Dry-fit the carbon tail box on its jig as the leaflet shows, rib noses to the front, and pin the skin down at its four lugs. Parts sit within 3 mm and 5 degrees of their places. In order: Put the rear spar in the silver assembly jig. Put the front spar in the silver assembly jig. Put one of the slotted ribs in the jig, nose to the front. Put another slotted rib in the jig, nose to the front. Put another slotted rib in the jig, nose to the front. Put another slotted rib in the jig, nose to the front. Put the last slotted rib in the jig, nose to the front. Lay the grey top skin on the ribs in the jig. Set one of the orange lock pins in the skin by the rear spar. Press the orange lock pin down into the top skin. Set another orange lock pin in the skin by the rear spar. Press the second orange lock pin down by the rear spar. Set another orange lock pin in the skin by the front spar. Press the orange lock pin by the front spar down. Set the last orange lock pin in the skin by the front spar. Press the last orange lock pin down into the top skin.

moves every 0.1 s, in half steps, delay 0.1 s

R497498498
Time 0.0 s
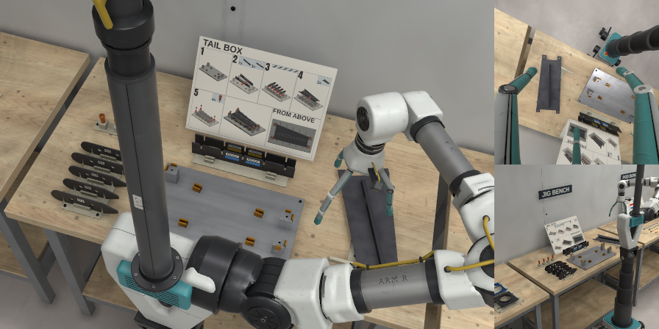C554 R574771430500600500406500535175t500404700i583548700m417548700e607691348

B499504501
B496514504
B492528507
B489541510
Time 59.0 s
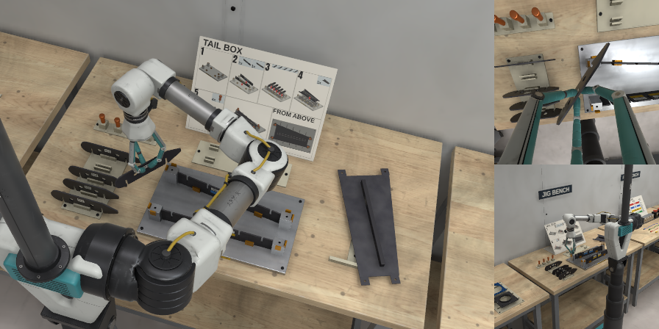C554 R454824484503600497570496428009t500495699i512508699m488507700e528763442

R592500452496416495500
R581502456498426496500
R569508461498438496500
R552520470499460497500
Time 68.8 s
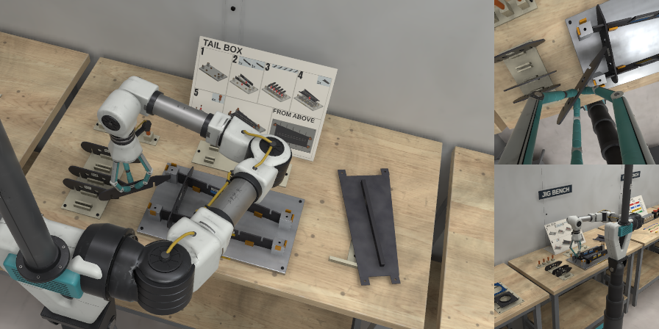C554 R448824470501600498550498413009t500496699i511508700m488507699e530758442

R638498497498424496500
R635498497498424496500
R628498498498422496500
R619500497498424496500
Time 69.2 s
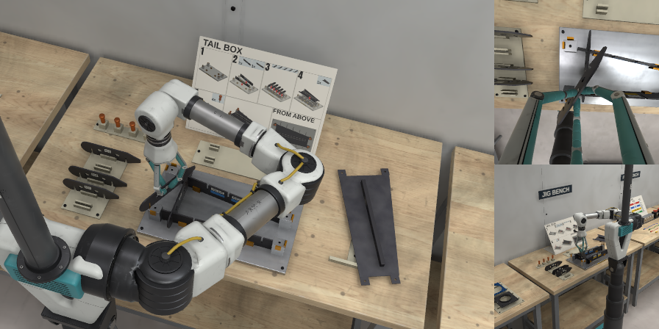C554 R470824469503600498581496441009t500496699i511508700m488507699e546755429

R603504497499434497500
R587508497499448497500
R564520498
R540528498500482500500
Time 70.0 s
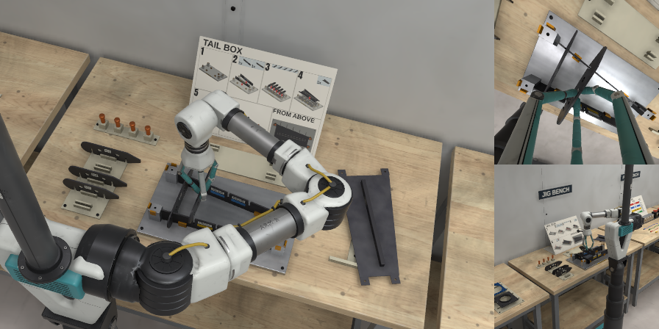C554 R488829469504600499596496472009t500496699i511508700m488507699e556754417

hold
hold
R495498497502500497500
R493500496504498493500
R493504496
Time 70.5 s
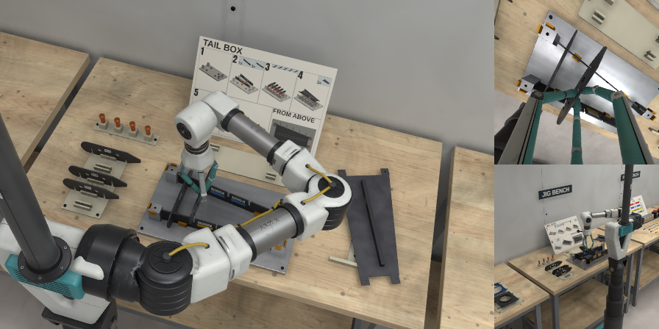C554 R488829469506600499596495472009t500496699i511508700m488507699e555754417

R493508496501498494500
R495512497
R497516498
R498520499
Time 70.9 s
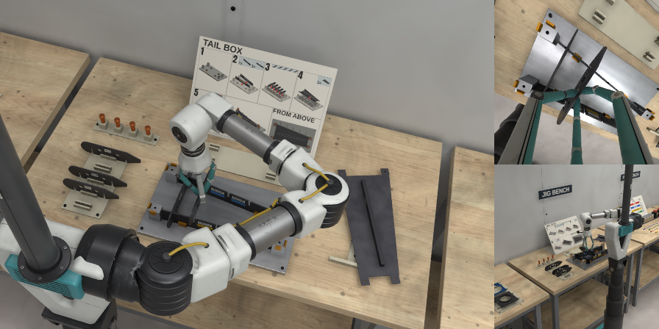C554 R488831469508600500596492473009t500496699i511508700m488507699e555755418

R497524498
R497528498
R497532498
R498534499
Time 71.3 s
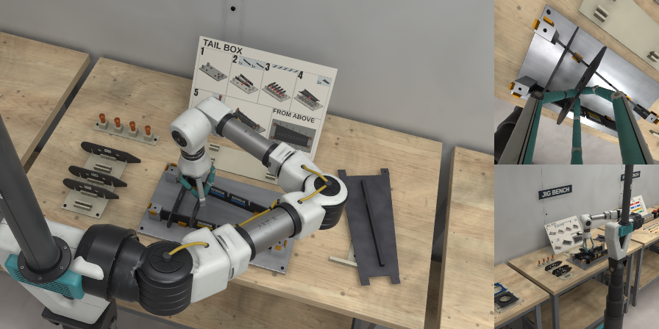C554 R488836469508600500596492473009t500496699i511508700m488508699e554757418

R498534499
R498530499
R498526499
R498522499
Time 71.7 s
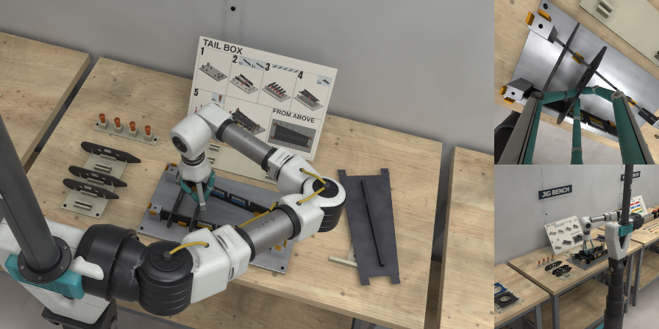C554 R488841469508600500596492473009t500496699i511508700m488507699e554760418

R498516499
R497510498
hold
hold
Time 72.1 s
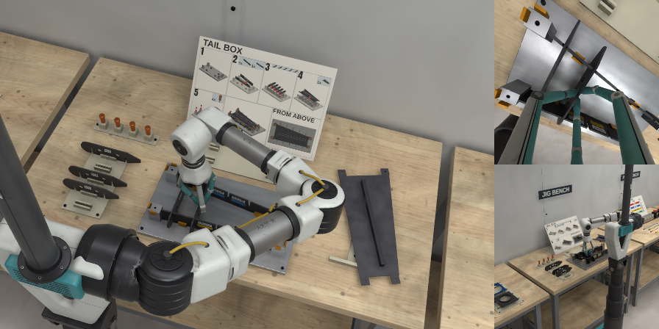C554 R488843469508600500596492473010t500495699i511508700m488508699e554761418

Rt500501500i500499500m500499500
Rt500501500
R498500499t500499500i501500500m499500500
R501498498i501500500
R501482498t500499500i502500500m498500500
R497464501t500498500i502501500m497501500
R480444511t500493500i505502500m495503500
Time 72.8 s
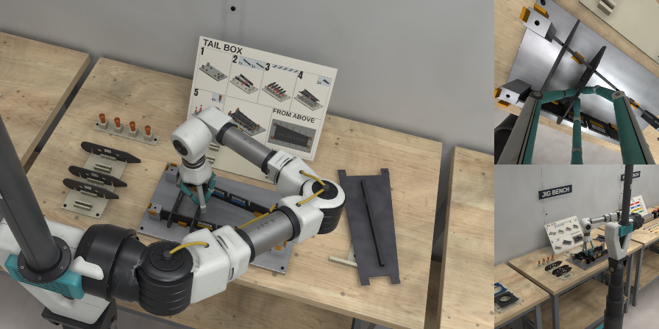C554 R488842469508600500596492473014t500492699i513509700m486509700e554760417

R459434523500504500500t500486500i506503500m493504500
R442444533501524503500t500489500i504501499m496502500e465484549
R431462539501548503500i501500499m499500500e456492556
R415480551501566503500m502498500
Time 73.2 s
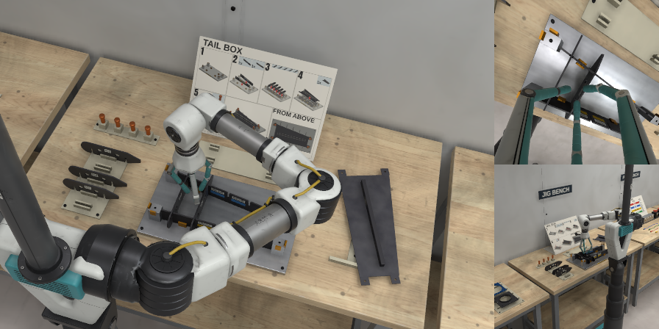C554 R480833474507600499591493459030t500480699i518511699m481512700e549757424

R399490559501574503500i500499500
R385494568502576504500
R378496571502576504500
R377498572502576504500
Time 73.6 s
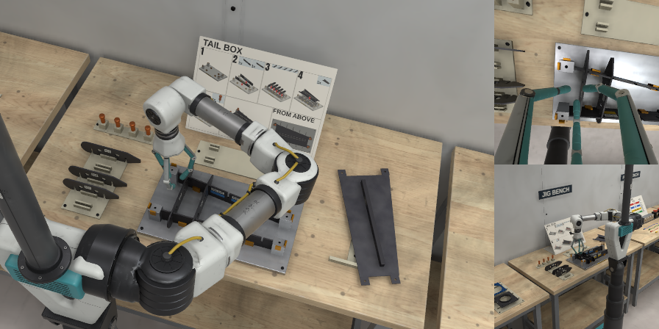C554 R465832484505600497570495429029t500480699i518510699m482510700e536759437

R377498572503576502500
R376498571505576503500
R376498571505576503500
R376498571505576503500
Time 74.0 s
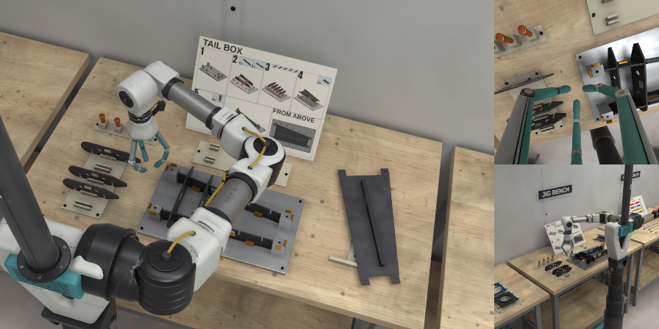C554 R446832496502600497535496407029t500480699i518510699m482510700e518762448

R378498571506576501500
R390498563506578501500
R404502555506576501500
R415508548506564501500
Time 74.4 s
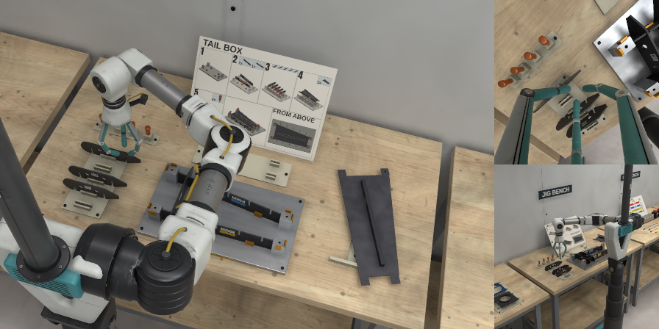C554 R428832507501600498494499400029t500480699i518510699m482510700e499762455

R425516542504546500500
R440526532503528499500
R457534523
R474528513
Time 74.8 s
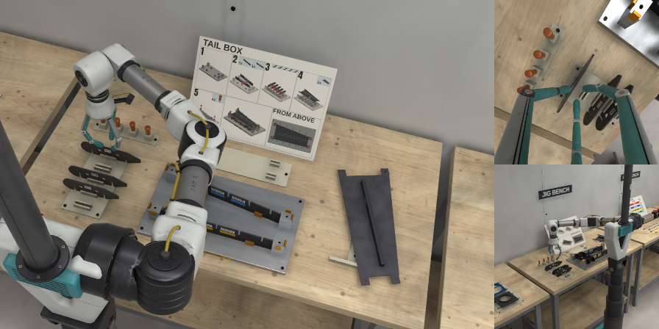C554 R418836513501600499473500404029t500480699i518510699m482510700e487763457

hold
hold
hold
hold
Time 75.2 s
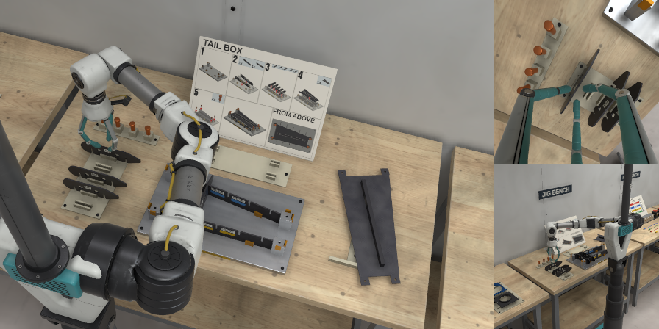C554 R416838514501600500473500404029t500480699i518510699m482510700e485764457

R498514496
R498528496502500501500
R498540499
R501540503
R500528504
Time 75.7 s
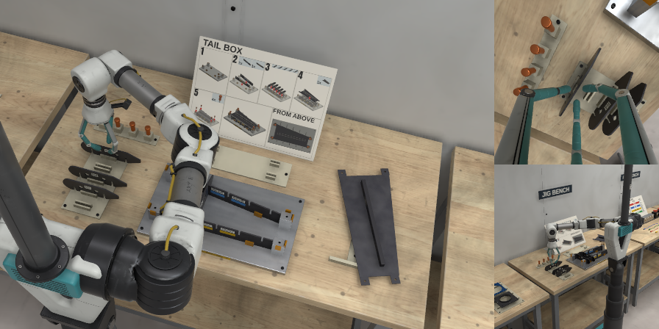C554 R416843514500600500473500404029t500480699i518510699m482510700e485766457

R499516502
hold
hold
hold
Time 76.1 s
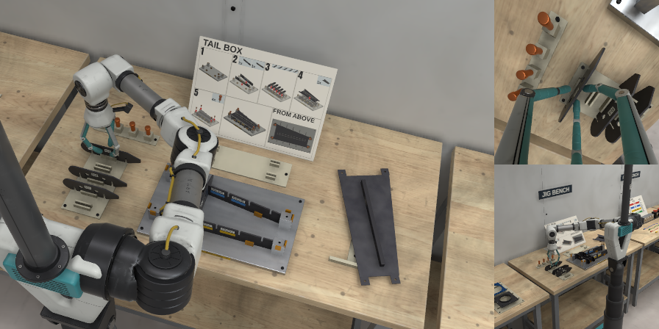C554 R417846514500600501473501404029t500480699i518510699m482510700e485767456

Rt500511500i493496500m506496500
Rt500513500
Rt500514499
hold
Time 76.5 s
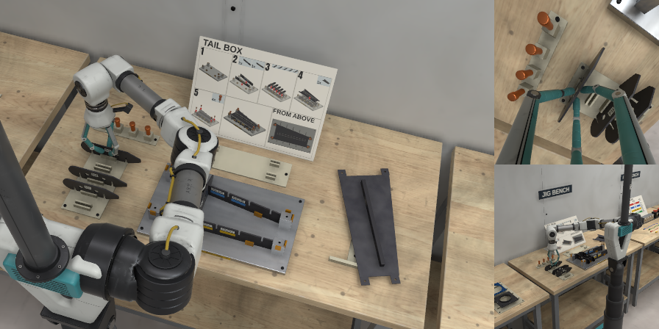C554 R417846514500600501473501404011t500492699i512507700m488507700e485767456

Rt500506499
Rt500508499i499498500m502498500
Rt500510497m503497499
Rt500511496i498495499m503495498
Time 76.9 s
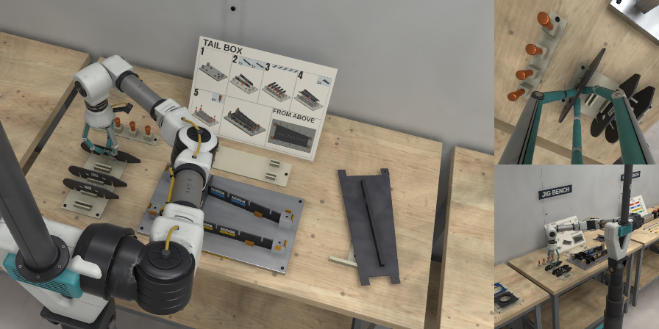C554 R417846514500600501473501404010t500496700i512509700m488509700e485767456

Rt500510495i497493498m503493498
Ri497491497m504491497
R497498498
hold
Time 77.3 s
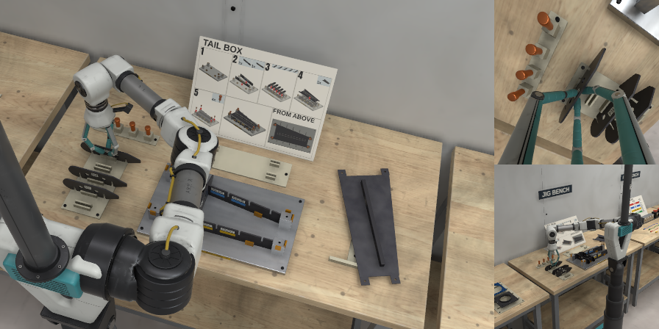C554 R417846514500600501473501404009t500496699i512508699m489508699e485767456

hold
R498486499
R498472499
R498448499
R500428496
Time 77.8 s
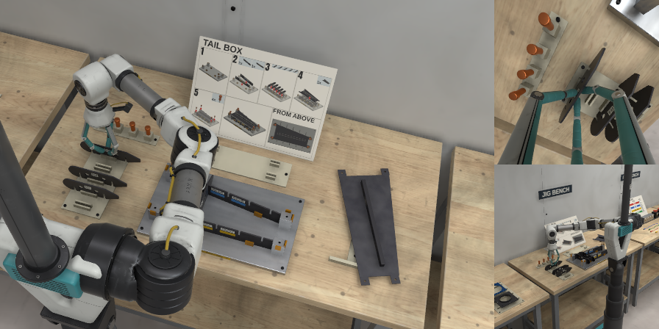C554 R417844514500600501473501404009t500496699i512508699m489508699e485766457

R510406490
R526394483499496502500
R550412469497478501500
R572438456497458501500
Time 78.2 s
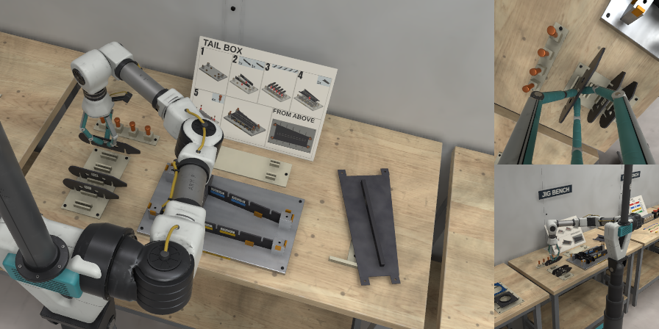C554 R419830513500600501474501403009t500495699i512508699m489508699e492759457

R596468442496444500500
R610484434496438500500
R618494427497436498500
R621496427497434498500
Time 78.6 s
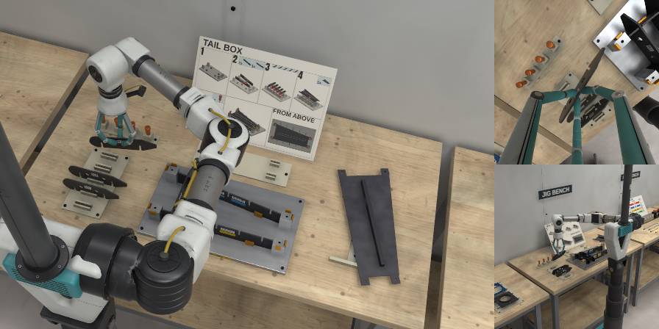C554 R436824503499600500507500400009t500496699i512508699m489508699e510758453

R622498425497434498500
R621498427495436497500
R619498426495436497500
R619498426495436497500
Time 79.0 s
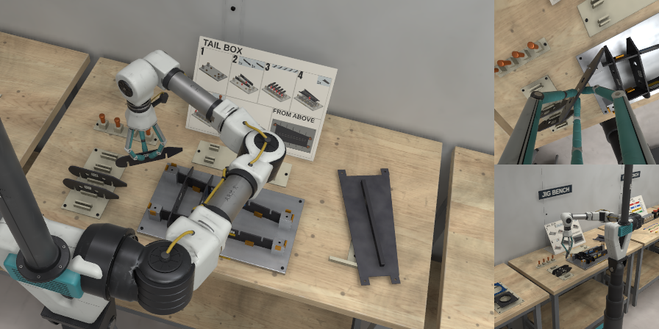C554 R454824493501600498538498407009t500496699i512508699m489508699e529757443

R621498427497436498500
R622498425497436498500
R622498425497436498500
R620498424497434498500
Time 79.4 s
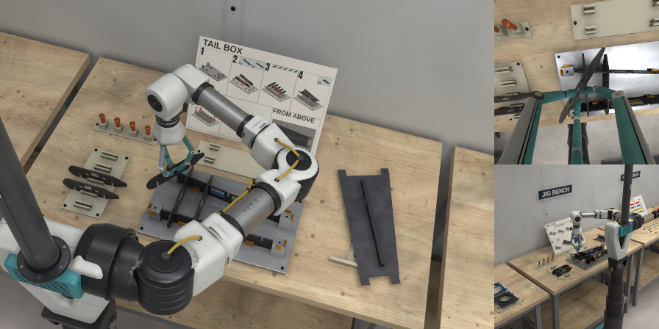C554 R476824480502600498571497429009t500496699i512508699m489508699e546756429

R616498426498434496500
R612498430498434496500
R599502437498440496500
R584508447498450496500
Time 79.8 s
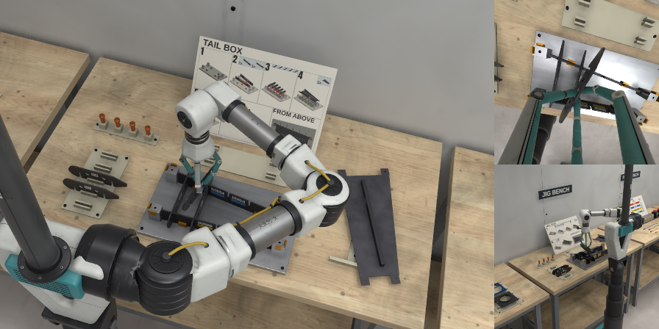C554 R493824470504600498589495455009t500496699i512508699m489508699e559753412

R560520461
R538528474498484499500
R520524486498494499500
hold
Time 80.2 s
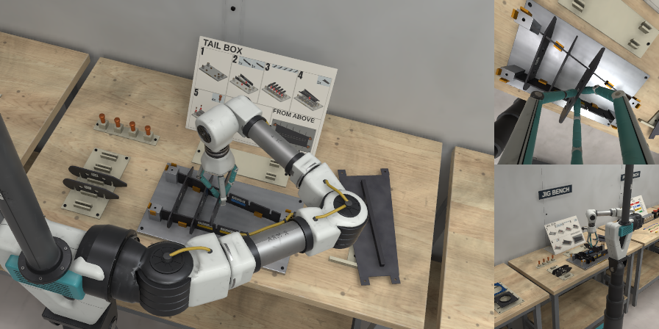C554 R503828463505600498596494472009t500495699i512508699m489508699e563754404

hold
hold
hold
R498498496
R496500495502502501500
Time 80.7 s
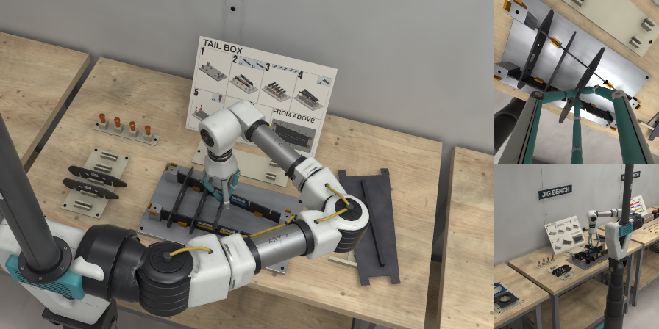C554 R504829463506600498596494472009t500495699i512508699m489508699e563754403

R496504495
R498508496
R497512498502500501500
R498516499
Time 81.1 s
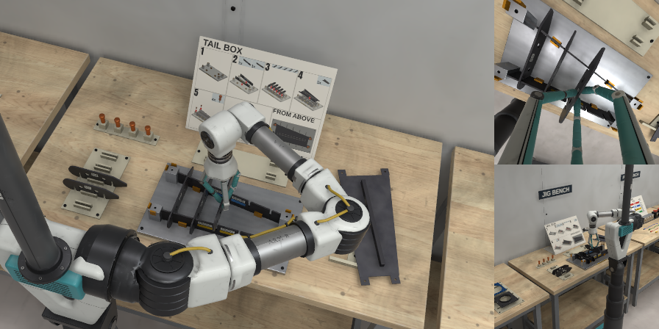C554 R503830463505600499596495471009t500495699i512508699m489508699e563755403

R497520498
R497526498
R497530498
R498534499
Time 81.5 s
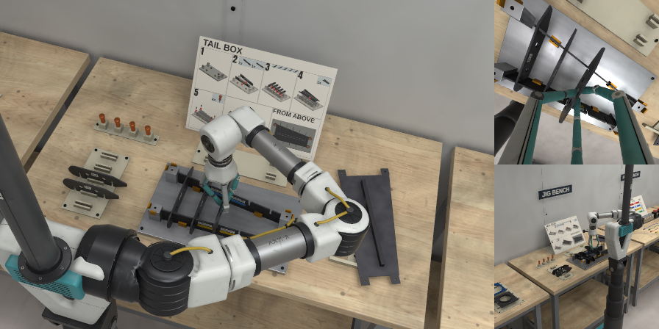C554 R503835463505600499596495471009t500495699i512508699m489508699e563756402

R498534499
R498534499
R498532499
R497528501
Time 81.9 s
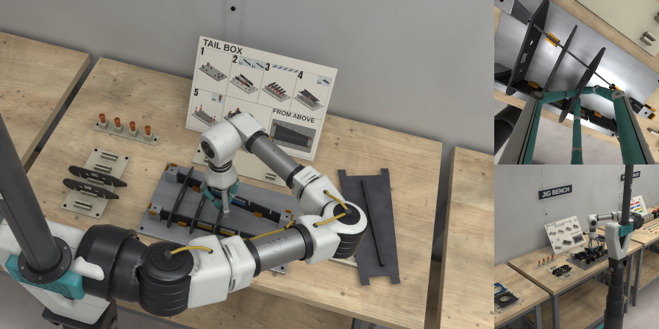C554 R503840463505600499596495471009t500495699i512507699m489508699e563759402

R498522499
R498518499
hold
hold
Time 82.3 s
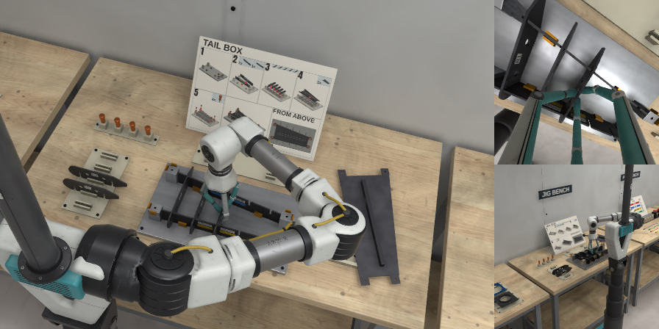C554 R504844463505600499596495471009t500495699i512507699m489508699e562760402

hold
Rt500501500i500499500m500499500
Rt500501500i500499500
Rt500499500i501500500m499500500
R501498498i501500500m499500500
R501484498t500499500i502501500m498501500
R497464498t500498500i503501500m498501500
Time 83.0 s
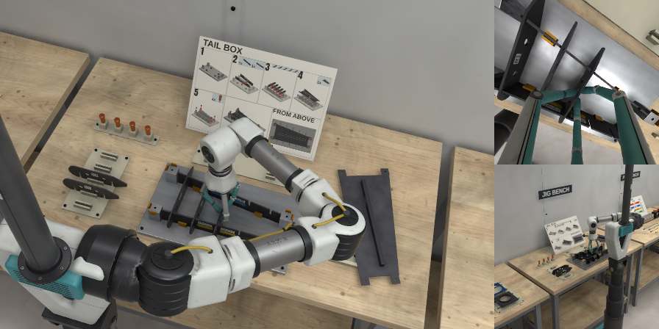C554 R504844463505600499596495471012t500493699i512508699m488509699e563760402

R479442504t500493500i505503500m495502500
R457432510500504500500t500487500i506503500m494503500
R432442518500522500500i504501500m496501500
R417460524500544500500t500495500i500499500m499500500
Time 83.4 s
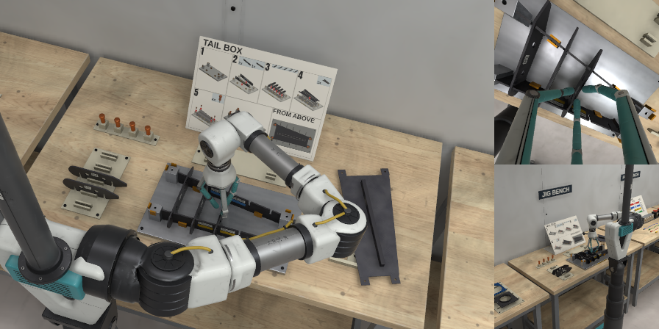C554 R500836464505600499595495470028t500482699i518511699m482511699e561758406

R395478530499558502500m501499500
R381488535501564503500
R368494537502566501500
R363496537502566501500e418520594
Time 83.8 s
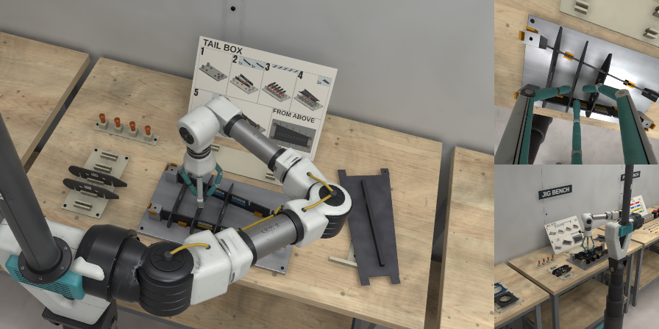C554 R485832469503600498582496443028t500480699i518510699m482511699e551761421

R361498537502566501500
R362498538502566501500
R362498538502566501500
R361498537503566502500
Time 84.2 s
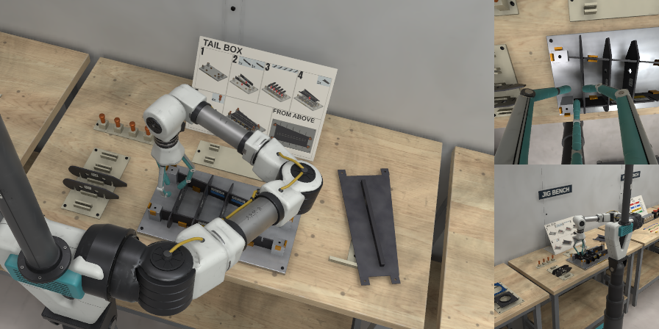C554 R463832476502600497556496417028t500480699i518510699m482511699e536764436

R361498537503564502500
R361498537503564502500
R362496538504564500500
R363498537504566500500
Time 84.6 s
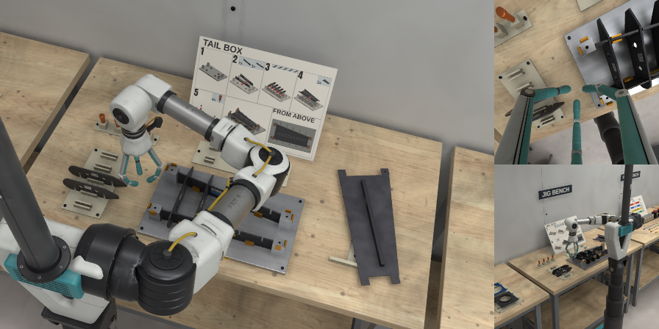C554 R441832482501600498524498403028t500480699i518510699m482511699e518767447

R372498534504568500500
R384502530504570500500
R396508528504558500500
R408518523502542501500
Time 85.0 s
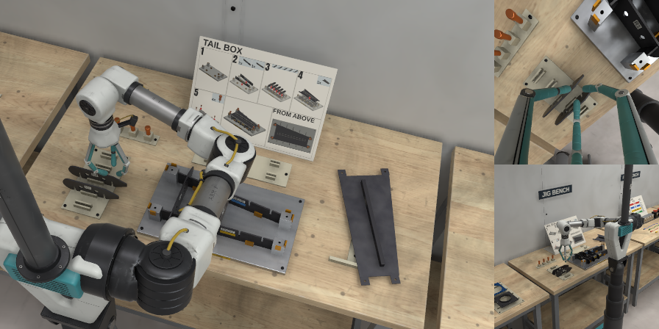C554 R422833488500600499487499401028t500480699i518510699m482511699e500768453

R430528517502526501500
R452534511
R474528506
hold
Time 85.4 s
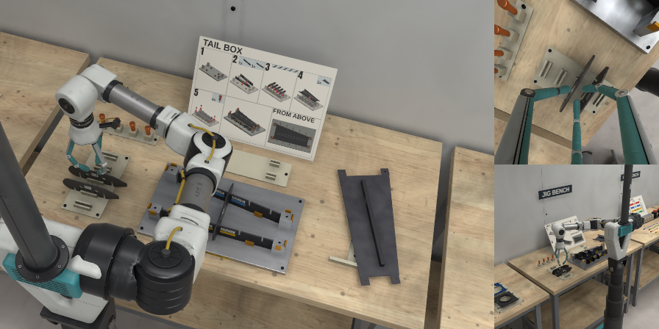C554 R411837491500600499473499404028t500480699i518510699m482511699e491770454

hold
R496500500
hold
hold
R497512498
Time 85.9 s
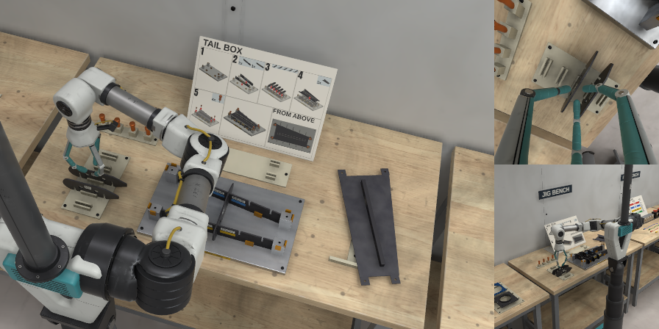C554 R410838492500600500472500404028t500480699i518510699m482511699e491771454

R497526498
R498538499500498500500
R499538502
R499528502
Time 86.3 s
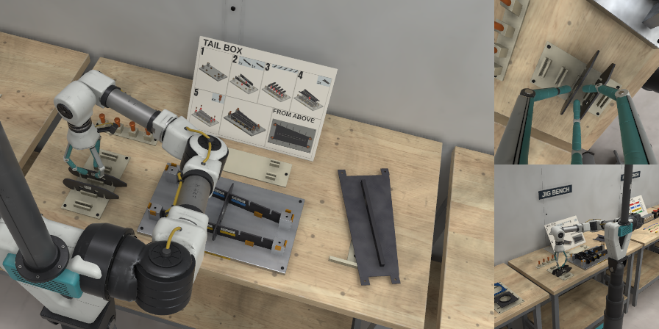C554 R410843492500600500473500404028t500480699i518510699m482511699e491773454

R499516502
hold
hold
hold
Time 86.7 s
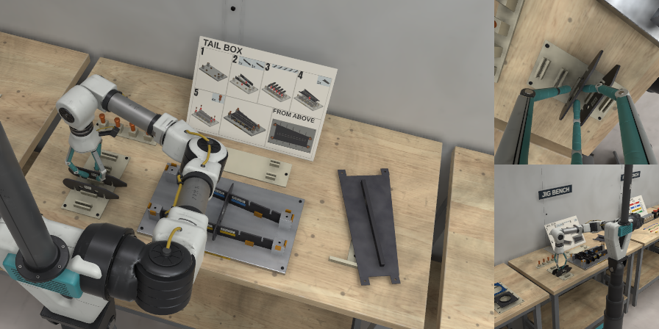C554 R410846492500600500473500404028t500480699i518510699m482511699e490774453

hold
Rt500513500i494496500m506496500
hold
Rt500513499
hold
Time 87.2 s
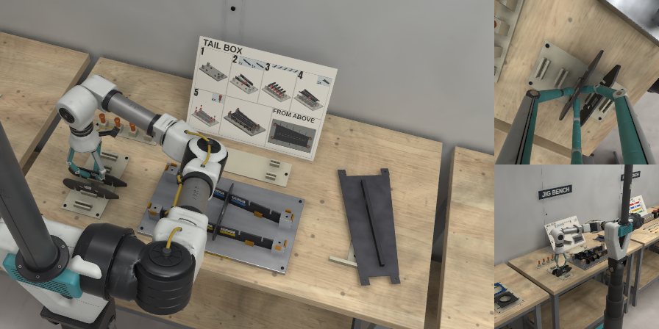C554 R410846492500600500473500404012t500492699i513507699m488507699e490774453

Rt500507499i498499500m501499500
Rt500509498i497498500m502498500
Rt500510497i496496499m503496499
Rt500510496i496494499m503494499
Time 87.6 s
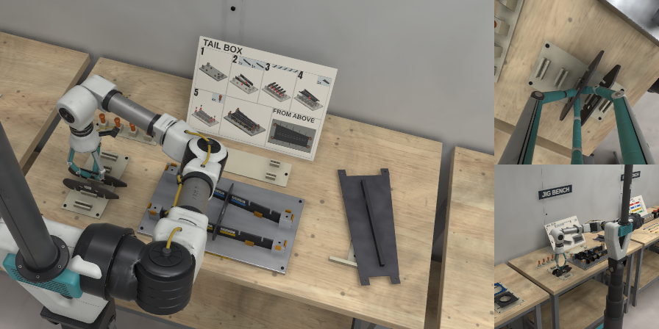C554 R410846492500600500473500404010t500496699i512509700m488509700e490774453

Ri496492498m504492498
Rt500509495i496490497m504490497
hold
hold
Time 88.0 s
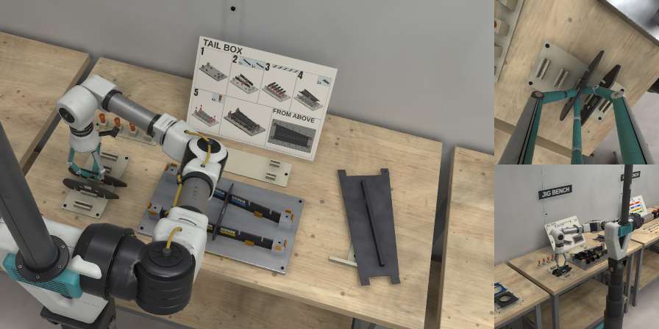C554 R410846492500600500473500404009t500495699i511507700m488507700e490774453

hold
R497486498
R497472498
R498448499
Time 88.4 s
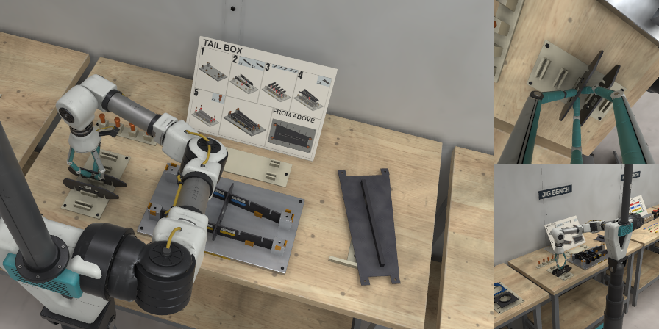C554 R410844492500600500473500404009t500495699i511507700m488507700e490773454

R501428498
R513406494
R530396487500496500500
R560414479500480500500
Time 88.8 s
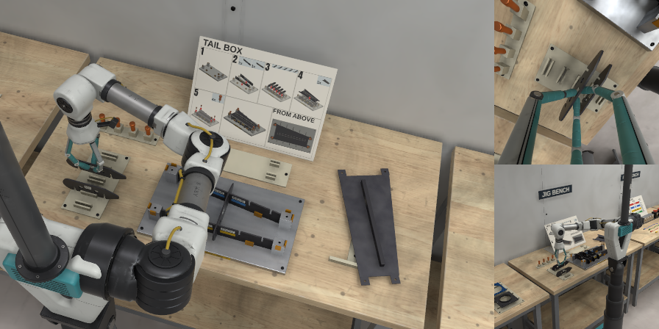C554 R412831492500600500473500404009t500495698i511507700m488507700e493767455

R587442469498460499500
R609468463498448499500
R625484459497442498500
R632492456497442498500
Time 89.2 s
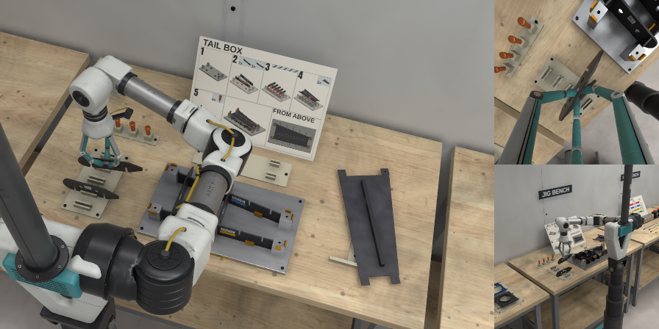C554 R428824487500600500497500400009t500495698i511507700m488507700e509763452

R634498455497442498500e624500442
R634498455497444498500
R634498455497444498500
R634498455497444498500
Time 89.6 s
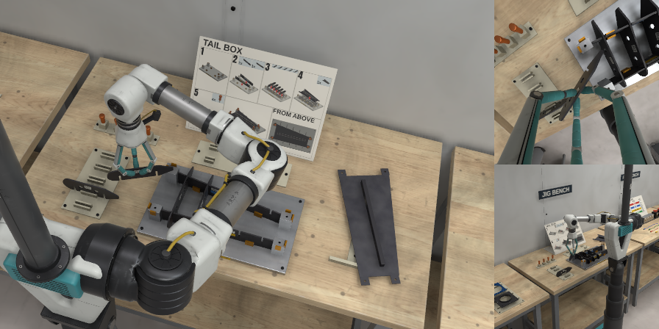C554 R450824480500600499528499404009t500495698i511507700m488507700e528763442

R634498455497442498500
R634498455497442498500
R634498455497442498500
R633498454498444499500
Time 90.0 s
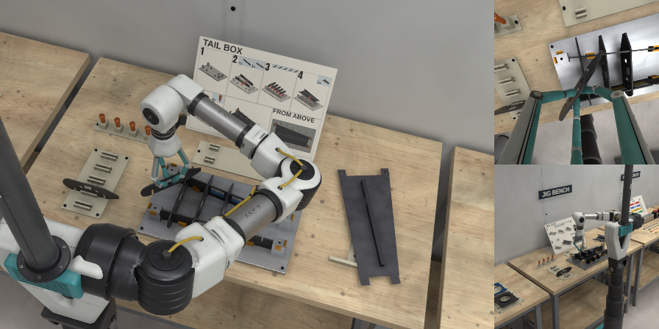C554 R474824472502600498560497420009t500495698i511507700m488507700e545760428

R633498454498444499500
R633498454499444497500
R634496455498442496500
R632496456498440496500
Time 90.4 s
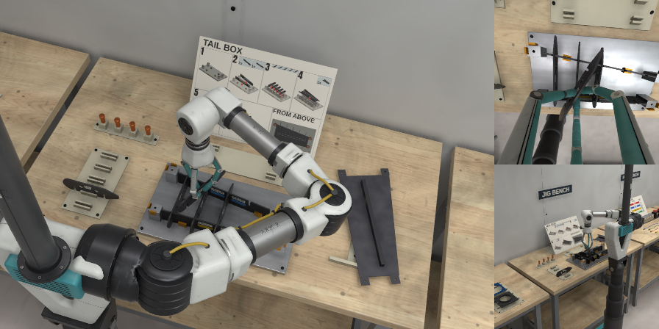C554 R496824465503600498582496442009t500495698i511507700m488507700e559757410

R628498458498440496500
R613502461499446497500
R596508465499456497500
R571520474499470497500
